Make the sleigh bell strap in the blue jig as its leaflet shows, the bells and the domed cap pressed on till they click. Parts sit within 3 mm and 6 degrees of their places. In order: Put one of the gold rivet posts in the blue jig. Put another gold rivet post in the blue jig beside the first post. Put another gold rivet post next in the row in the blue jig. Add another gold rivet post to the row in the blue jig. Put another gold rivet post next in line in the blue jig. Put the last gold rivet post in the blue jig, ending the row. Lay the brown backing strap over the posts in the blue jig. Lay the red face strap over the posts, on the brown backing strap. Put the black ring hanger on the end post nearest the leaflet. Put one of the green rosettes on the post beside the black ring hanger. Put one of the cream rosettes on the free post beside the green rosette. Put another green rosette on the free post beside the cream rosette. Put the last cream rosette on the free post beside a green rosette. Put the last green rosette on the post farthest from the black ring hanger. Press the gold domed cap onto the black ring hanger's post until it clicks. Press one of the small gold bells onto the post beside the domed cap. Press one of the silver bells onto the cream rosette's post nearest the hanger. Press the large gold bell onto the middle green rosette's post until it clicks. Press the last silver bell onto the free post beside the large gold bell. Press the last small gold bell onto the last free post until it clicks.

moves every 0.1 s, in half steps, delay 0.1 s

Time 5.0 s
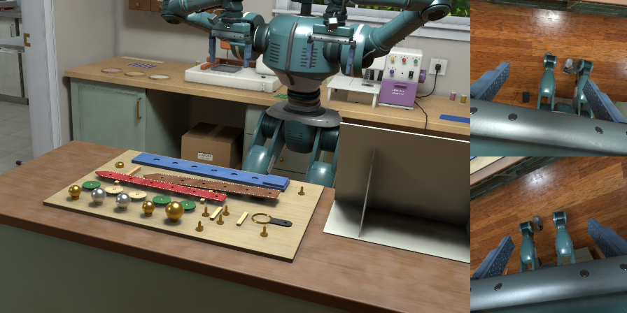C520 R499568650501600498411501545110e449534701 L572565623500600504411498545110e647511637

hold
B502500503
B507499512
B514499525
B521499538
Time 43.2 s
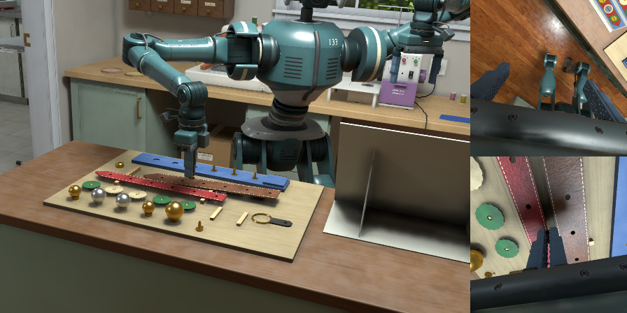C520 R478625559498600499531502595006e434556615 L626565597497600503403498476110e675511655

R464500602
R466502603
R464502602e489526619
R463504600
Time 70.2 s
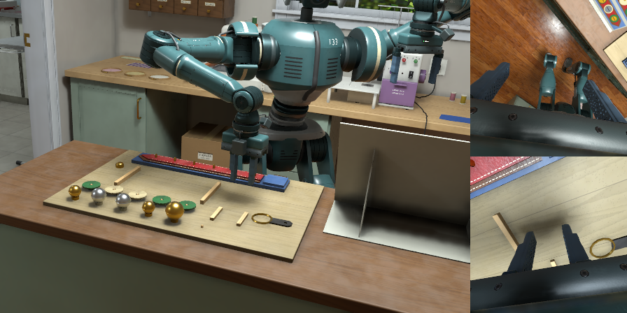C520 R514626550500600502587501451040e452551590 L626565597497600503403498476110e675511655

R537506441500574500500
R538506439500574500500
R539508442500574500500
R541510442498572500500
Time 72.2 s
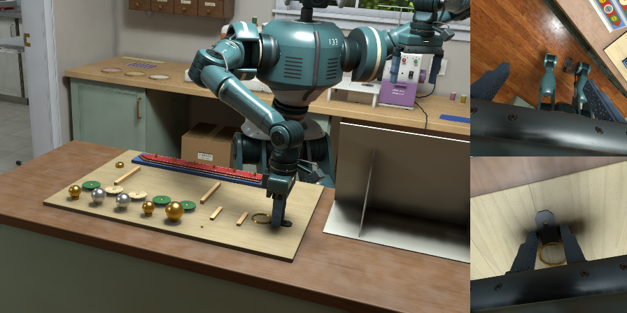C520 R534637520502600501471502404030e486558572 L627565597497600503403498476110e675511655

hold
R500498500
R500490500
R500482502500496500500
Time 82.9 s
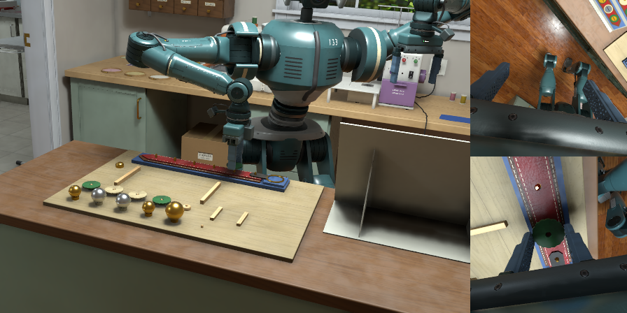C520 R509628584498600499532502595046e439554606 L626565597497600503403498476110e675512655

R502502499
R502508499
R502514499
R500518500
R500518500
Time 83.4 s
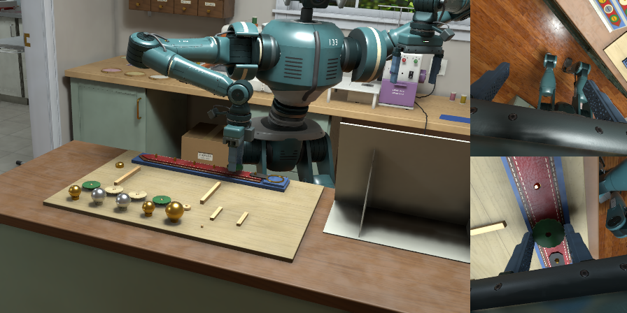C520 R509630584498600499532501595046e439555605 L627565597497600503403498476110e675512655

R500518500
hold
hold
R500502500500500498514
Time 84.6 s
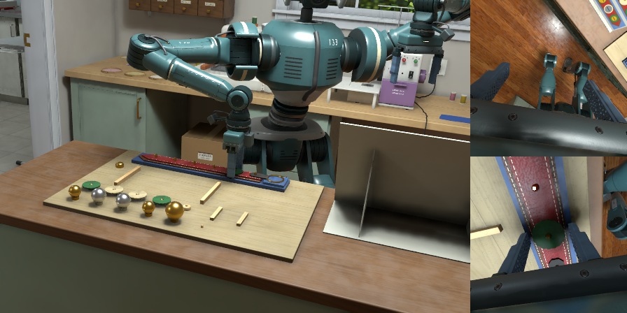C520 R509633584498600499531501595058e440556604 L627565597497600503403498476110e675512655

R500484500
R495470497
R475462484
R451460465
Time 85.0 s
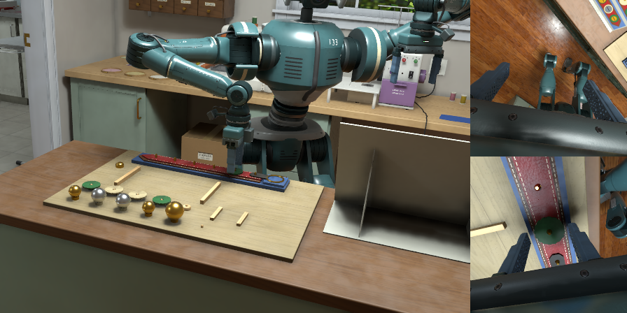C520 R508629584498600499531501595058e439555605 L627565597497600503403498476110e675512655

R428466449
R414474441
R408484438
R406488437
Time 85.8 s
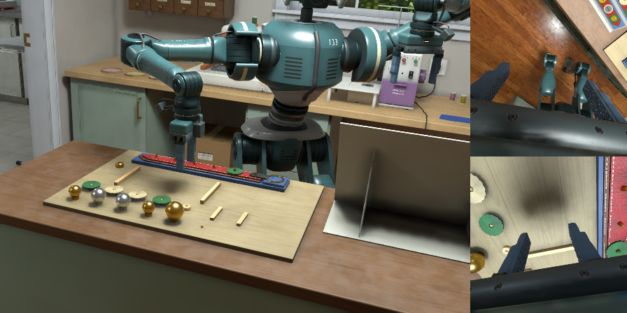C520 R473620560499600500532501595058e431557622 L626565597497600503403498476110e675512655

R409504436
R413508435e513490474
R425512444e513488472
R440518458e513492474
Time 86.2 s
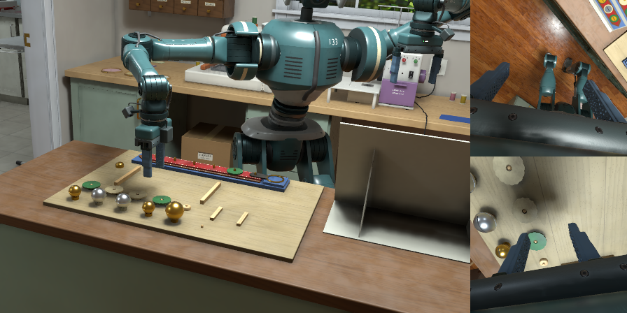C520 R455621547499600500532501595058e432557619 L626565597497600502403498476110e675511655

R463520474e511498482
R479516484e505500489
R492508492e503498495
hold
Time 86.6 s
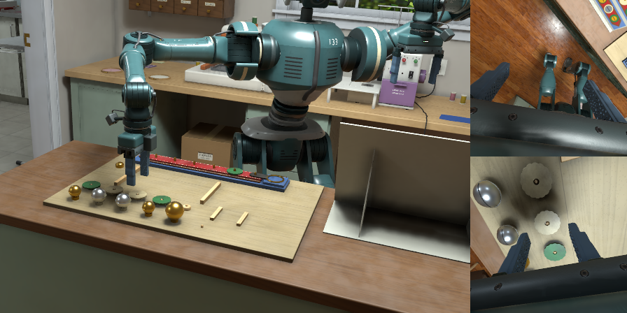C520 R447625542498600500531501595058e434556614 L627565597497600503403498476110e675511655

hold
hold
hold
R502514500
R502528499
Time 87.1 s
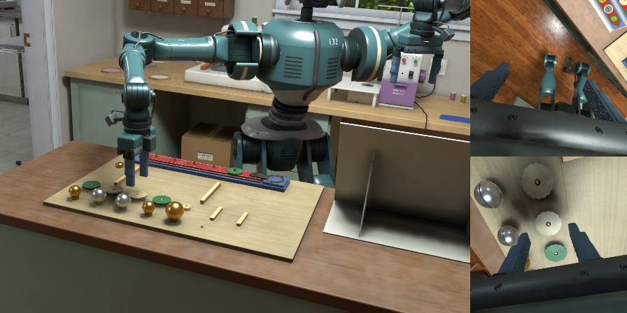C520 R447625542498600499531501595058e434555614 L627565597497600503403498476110e675511655

R502540499
R500540498
R500534500
R500524500
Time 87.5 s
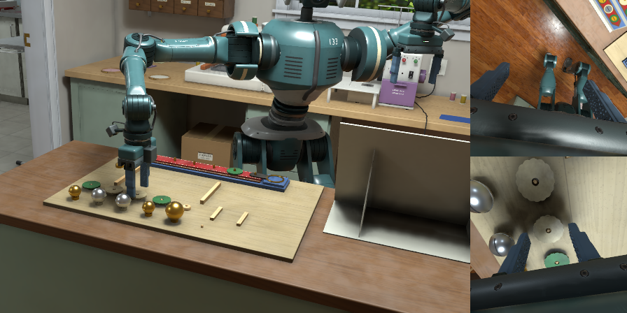C520 R448633541498600499531501595058e435556612 L627565597497600503403498476110e675511655

R500512500
hold
hold
R500500500500500500460
R500500500500500500460
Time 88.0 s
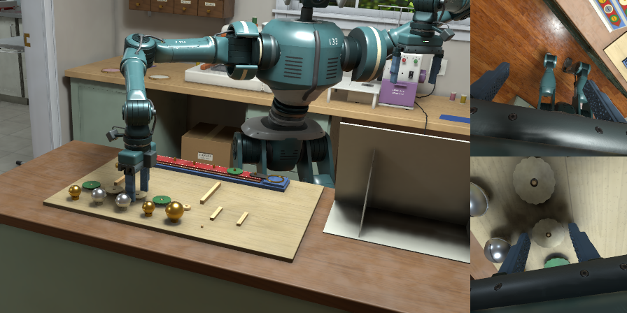C520 R448635541498600499531501595058e435557611 L627565597497600503403498476110e675511655

R500500500500500500460
R500500500500500500460
R500500500500500500490
R500492500500500500490
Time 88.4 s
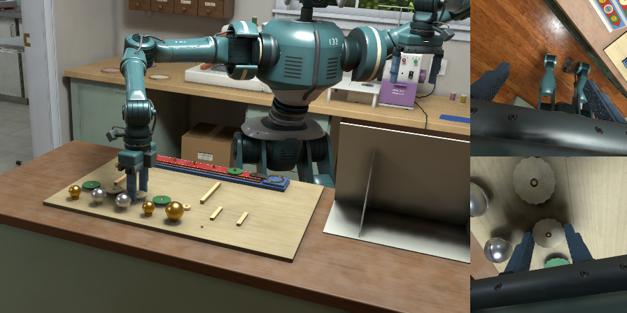C520 R448635541498600499531501595046e435557611 L627565597497600503403498476110e675511655

R501484502500500500490
R515472514
R530466530
R549468549
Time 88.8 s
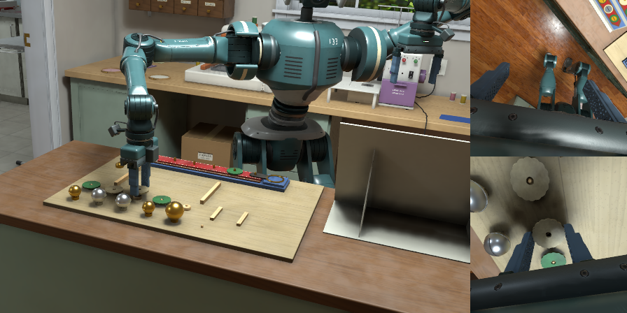C520 R450631543498600499531501595046e434556613 L626565597497600503403498476110e675511655

R562476565
R568482573
R570486573
R570492573
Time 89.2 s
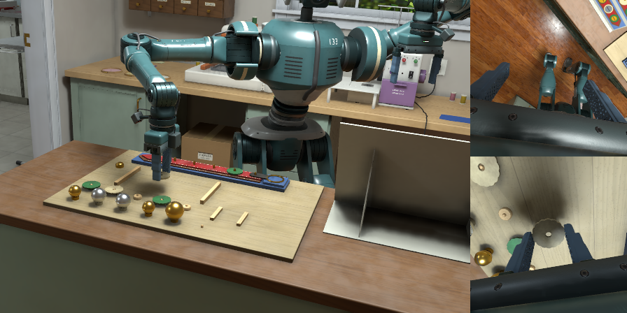C520 R463626557498600499531502595046e430558623 L627565597497600503403498476110e675511655

R570496573
R570498573
R572498574
R568502573
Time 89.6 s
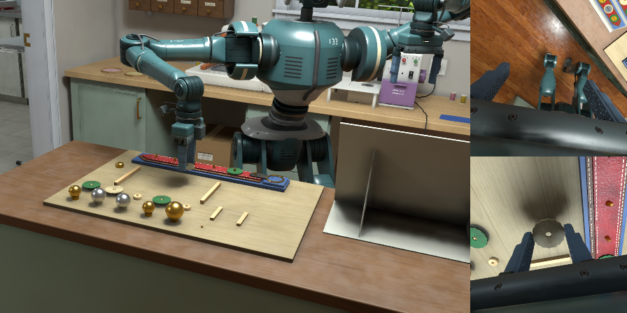C520 R477625572498600499531502595046e429559628 L626565597497600503403498476110e675511655

R565504572
R557508562
R548510547
R533512531
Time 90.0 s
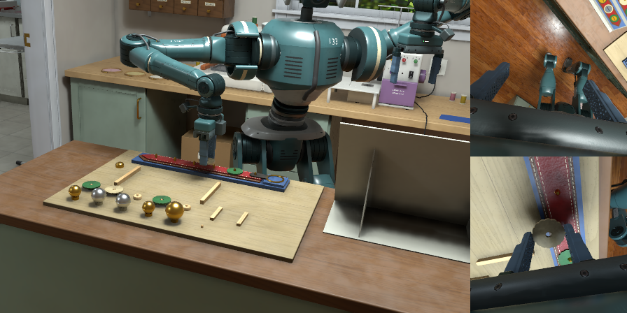C520 R490626586498600499531502595046e429559628 L627565597497600503403498476110e675511655

R520512519
R510508511
hold
hold
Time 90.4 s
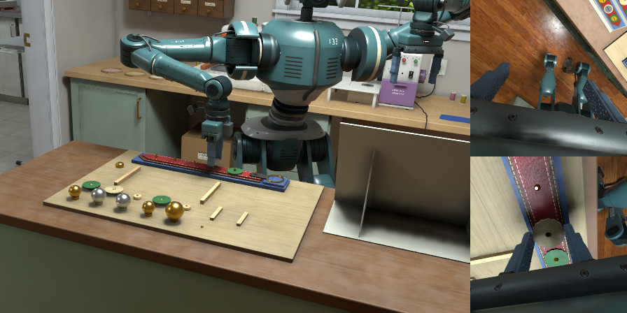C520 R494628589498600499531501595046e429559626 L626565597497600503403498476110e675511655

hold
R499502498
R499506498
R500512500
R500516500
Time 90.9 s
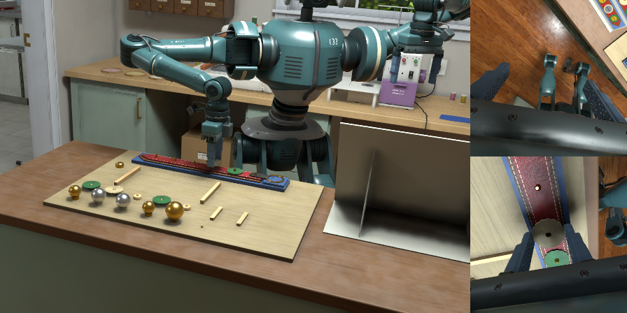C520 R494629589498600499531501595046e429559626 L627565597497600503403498476110e675511655

R500520500
R500518500
R502510500
R501504502
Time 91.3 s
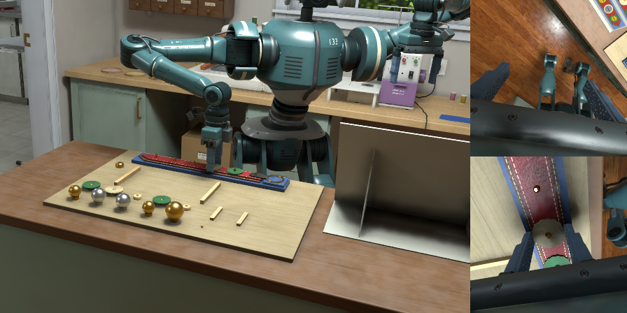C520 R494633589498600499532501595046e430559625 L627565597497600503403498476110e675511655

hold
hold
R500502500500500500515
R500502500500500500512
R500502500
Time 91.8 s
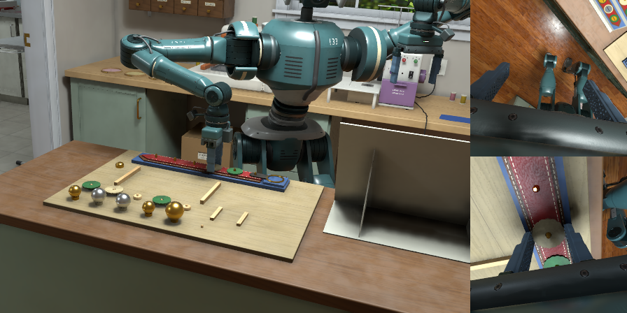C520 R494633589498600499532501595050e430559624 L627565597497600503403498476110e675511655

hold
R500490502
R500474502
R493466486
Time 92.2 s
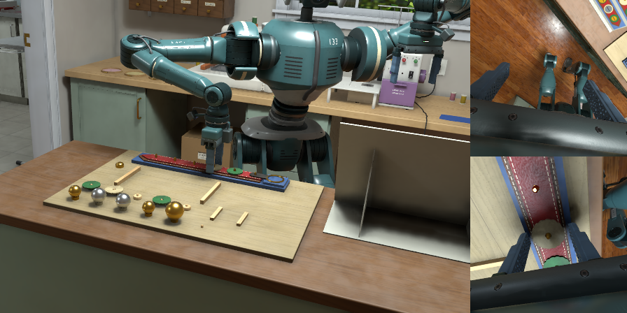C520 R494632589498600499532501595058e430559625 L627565597497600503403498476110e675511655

R478466455
R462474429
R451484414
R445492408
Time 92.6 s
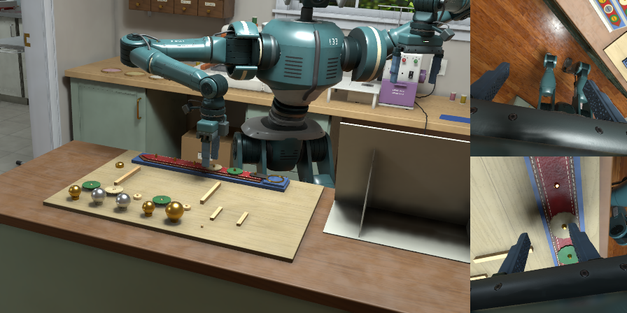C520 R490626581498600499532501595058e430558625 L627565597497600503403498476110e675511655

R443496405
R445502406
R447508406
R447512406
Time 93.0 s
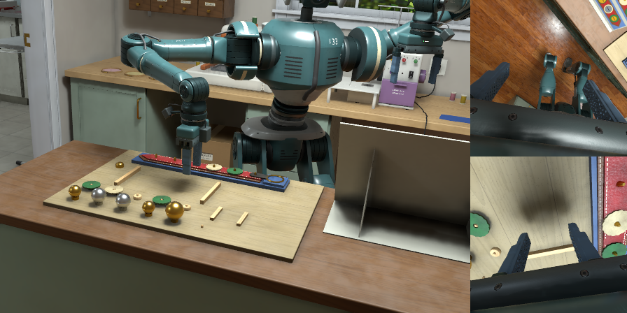C520 R478625562498600500531501595058e431557620 L626565597497600503403498476110e675511655

R449514407
R455516417e527492451 Le500500500
R462520431
R473520452
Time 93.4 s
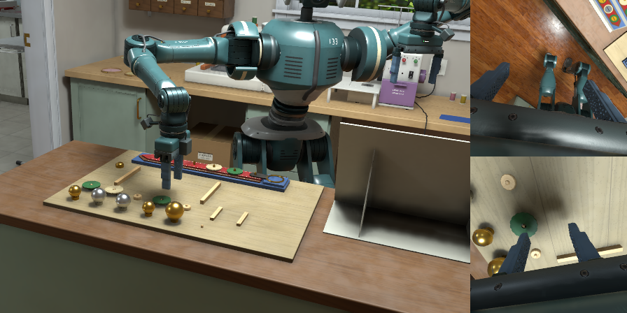C520 R468628543499600500531500595058e436557609 L626565597497600503403498476110e675511655

R484522473
R493516488
hold
R500502500
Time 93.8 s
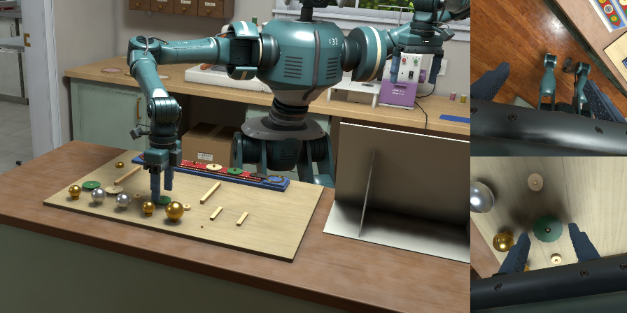C520 R464631536498600500531501595058e439557604 L626565597497600503403498476110e675511655

hold
hold
R500508500
R502516499
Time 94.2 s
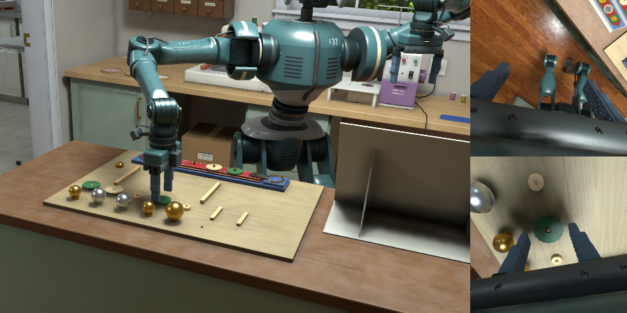C520 R464632536498600499531501595058e439557604 L627565597497600503403498476110e675511655

R500518498
R500514500
hold
R500502500
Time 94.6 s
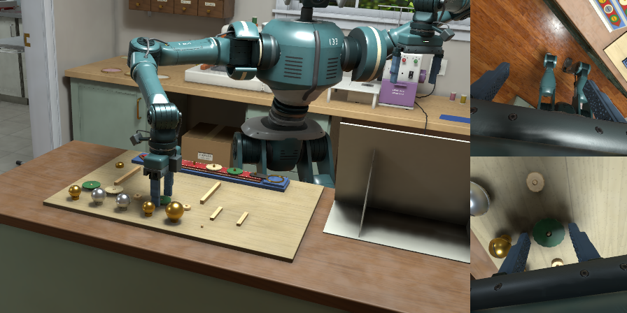C520 R464635536498600499531501595058e440558604 L627565597497600503403498476110e675511655

hold
R500500500500500500460
R500500500500500500460
R500500500500500500460
R500500500500500500460
